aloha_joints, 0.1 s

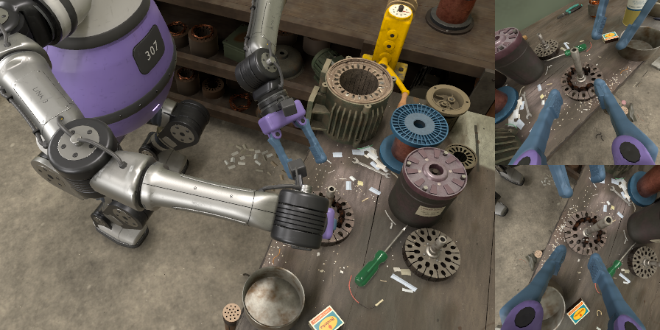R joints 86 32 -82 39 -67 88 -95, 661 -298 110, 0 49 -87, 98 17 10, 39. L joints 82 -2 -95 74 35 -48 68, 615 -169 100, 69 -46 -56, -53 -85 4, 55. Torso joints 16. Camera 705 -683 794, -23 54 -81, 93 38 -1
[1.438, -0.026, -1.659, 1.290, 0.615, -0.831, 1.179, 0.55, 1.507, 0.558, -1.434, 0.678, -1.173, 1.530, -1.662, 0.39, 0.016]

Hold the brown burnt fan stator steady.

[1.400, -0.034, -1.664, 1.251, 0.476, -0.748, 1.212, 0.52, 1.481, 0.546, -1.420, 0.662, -1.156, 1.476, -1.568, 0.36, 0.016]
